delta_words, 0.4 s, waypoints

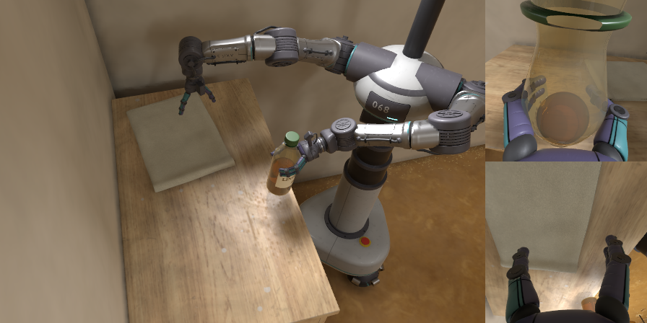R -122 796 830, 0 100 0, 83 0 56, 83, tips 0 -50 96, 8 49 97, -8 49 97. L 90 780 616, -92 26 -29, -30 0 95, 46, tips 0 28 95, 8 -28 96, -8 -30 97. Camera 1790, 0 78 62, 100 0 0

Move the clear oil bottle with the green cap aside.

R right 0 L right 19 up 10 near 82 ccw 8 close 15t500469489i500527493m500528493
